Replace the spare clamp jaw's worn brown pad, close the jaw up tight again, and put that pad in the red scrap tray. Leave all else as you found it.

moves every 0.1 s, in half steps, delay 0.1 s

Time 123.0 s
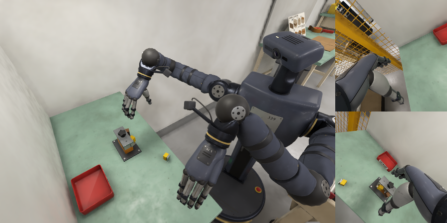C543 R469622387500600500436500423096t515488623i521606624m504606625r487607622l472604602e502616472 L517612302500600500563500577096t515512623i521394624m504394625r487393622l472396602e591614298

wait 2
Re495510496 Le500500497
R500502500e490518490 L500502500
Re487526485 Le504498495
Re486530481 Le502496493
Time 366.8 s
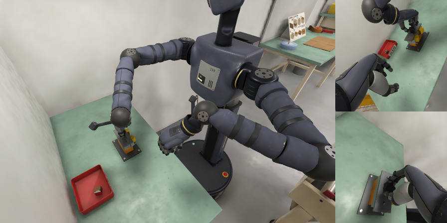C543 R444655381500600500467500594018t517530624i524562626m507564625r490543556l478542551e457585433 L501633342500600499600500505022t515479624i516427625m507457574r490460566l478461559e596597306

R498500501500520500500
R501500502500518500500e507494490
R501498502500512500500
hold
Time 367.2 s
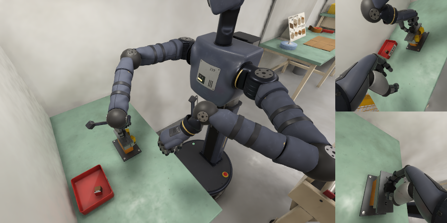C543 R443655381500600500478500597018t514530624i523562625m507565625r490543556l478542551e458584431 L501633342500600500600500505022t515479624i516427625m507457574r490460566l478461559e596597306

hold
hold
R504500502500510500500t511536484
R504500502500518500500
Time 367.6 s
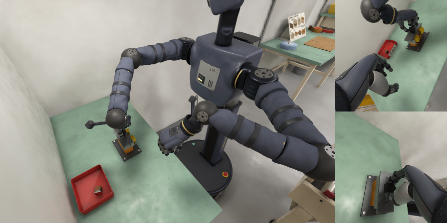C543 R443655381500600500480500598018t513530624i523562625m507565625r490543556l478542551e459584431 L501633342500600499600500505022t515479624i516427625m507457574r490460566l478461559e596597306

R504500502502520499500
R504498502502520499500
hold
R506498501
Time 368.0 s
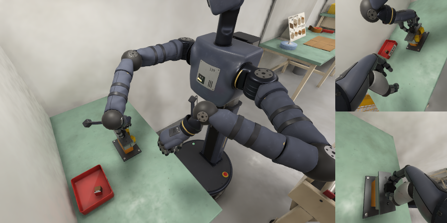C543 R443655381500600500491500600018t513530624i523562625m507565625r490543556l478542551e459586430 L501633342500600499600500505022t515479624i516427625m507457574r490460566l478461559e596597306

R506498501500504500500t513537483i496477490m499483493
hold
hold
R511500502500510497500e512478489
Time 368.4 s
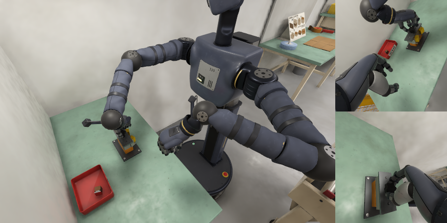C543 R443655381499600500493500600018t512530624i521563626m505565625r490543556l478542551e459586430 L501633342500600499600500505022t515479624i516427625m507457574r490460566l478461559e596597306

R510498500500518497500e527458476
R510498500502522499500i501477491m501484494e530462473
R509496499502520499500e526474478 L504498499
R507496500500514500500
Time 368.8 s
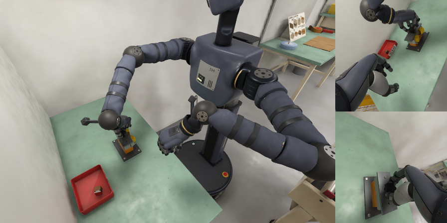C543 R443655381500600500503500600018t514530624i524562626m506565625r490543556l478542551e463579426 L501633342500600499600500505022t515479624i516427625m507457574r490460566l478461559e596597306

R501498502500508500500i494476489
R498498501
Ri491475488
Rt507529489i490481492m499487495
